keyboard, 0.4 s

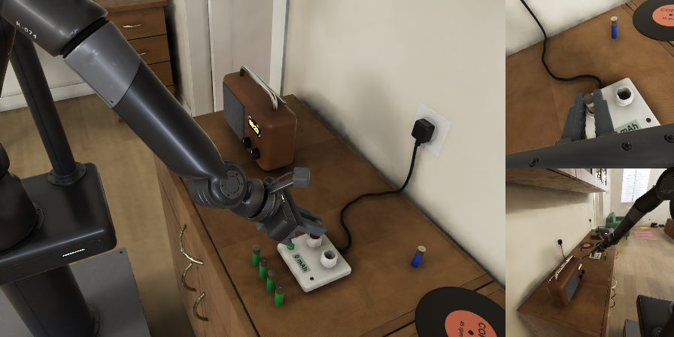R 125 549 493, 77 61 19, 23 1 -97, 13. Camera 620, 1 64 77, 100 -1 0

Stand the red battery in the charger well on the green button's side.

> f9 x13
